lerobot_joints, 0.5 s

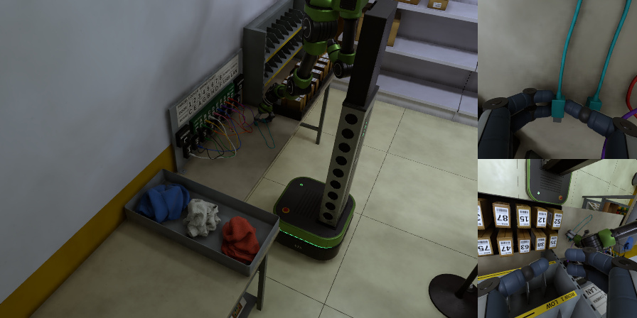R joints 39 -17 143 -1 -108 -138, 299 -323 367, 10 46 -88, -24 87 43, 22, tips 0 -20 130, 12 18 131, -12 19 130. L joints -45 13 48 -42 -66 -63, 419 -32 11, 4 -9 -99, 64 76 -5, 12, tips 0 16 128, 12 -13 130, -12 -13 130. Torso joints 811. Base. Camera -399 1796 1490, 36 -65 -67, -87 -48 1
{"right_j1.pos": 38.9, "right_j2.pos": -16.7, "right_j3.pos": 142.8, "right_j4.pos": -0.8, "right_j5.pos": -107.8, "right_j6.pos": -137.7, "right_grip.pos": 17, "right_thumb_x.pos": 0.0, "right_thumb_y.pos": -20.0, "right_thumb_z.pos": 129.5, "right_index_x.pos": 11.5, "right_index_y.pos": 18.4, "right_index_z.pos": 130.6, "right_middle_x.pos": -11.5, "right_middle_y.pos": 19.1, "right_middle_z.pos": 130.4, "left_j1.pos": -45.2, "left_j2.pos": 13.1, "left_j3.pos": 47.6, "left_j4.pos": -41.9, "left_j5.pos": -66.3, "left_j6.pos": -63.5, "left_grip.pos": 9, "left_thumb_x.pos": 0.0, "left_thumb_y.pos": 16.1, "left_thumb_z.pos": 127.6, "left_index_x.pos": 11.5, "left_index_y.pos": -13.0, "left_index_z.pos": 130.2, "left_middle_x.pos": -11.5, "left_middle_y.pos": -12.5, "left_middle_z.pos": 130.3, "t1.pos": 811.4, "forward.pos": 0.0, "left.pos": 0.0, "turn_left.pos": 0.0}

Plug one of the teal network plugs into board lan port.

{"right_j1.pos": 39.0, "right_j2.pos": -16.7, "right_j3.pos": 142.8, "right_j4.pos": -0.7, "right_j5.pos": -107.8, "right_j6.pos": -137.7, "right_grip.pos": 17, "right_thumb_x.pos": 0.0, "right_thumb_y.pos": -20.2, "right_thumb_z.pos": 129.6, "right_index_x.pos": 11.5, "right_index_y.pos": 18.7, "right_index_z.pos": 130.7, "right_middle_x.pos": -11.5, "right_middle_y.pos": 19.2, "right_middle_z.pos": 130.5, "left_j1.pos": -28.9, "left_j2.pos": -4.7, "left_j3.pos": 84.8, "left_j4.pos": -11.7, "left_j5.pos": -63.9, "left_j6.pos": -93.4, "left_grip.pos": 0, "left_thumb_x.pos": 0.0, "left_thumb_y.pos": 4.6, "left_thumb_z.pos": 121.3, "left_index_x.pos": 11.5, "left_index_y.pos": -3.0, "left_index_z.pos": 125.1, "left_middle_x.pos": -11.5, "left_middle_y.pos": -1.6, "left_middle_z.pos": 124.4, "t1.pos": 811.4, "forward.pos": 0.1, "left.pos": 0.0, "turn_left.pos": 0.0}
